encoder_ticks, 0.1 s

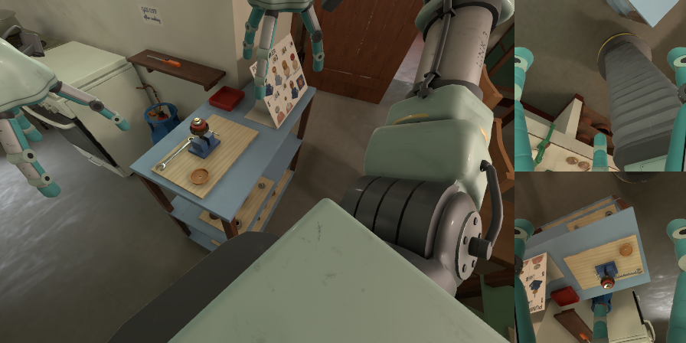R joints 141 61 -102 114 -108 140 124, 341 -321 485, 0 0 -100, 52 85 0, 142, tips 0 -82 147, 71 41 147, -71 41 147. L joints 119 16 -93 92 -100 115 -52, 452 24 429, 0 0 -100, 0 -100 0, 142, tips 0 82 147, 71 -41 147, -71 -41 147. Torso joints 496. Base. Head -41 53. Camera 82 -50 664, 45 -40 -80, -66 -75 0
3649,2741,884,3343,819,3643,3458,142,0,-82,147,71,41,147,-71,41,147,3403,2228,986,3094,910,3354,1460,142,0,82,147,71,-41,147,-71,-41,147,496,0,0,2048,1579,2647

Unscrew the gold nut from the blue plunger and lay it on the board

3650,2742,882,3342,818,3644,3456,142,0,-82,147,71,41,147,-71,41,147,3403,2226,985,3092,910,3355,1459,142,0,82,147,71,-41,147,-71,-41,147,496,-7,-34,2085,1579,2647
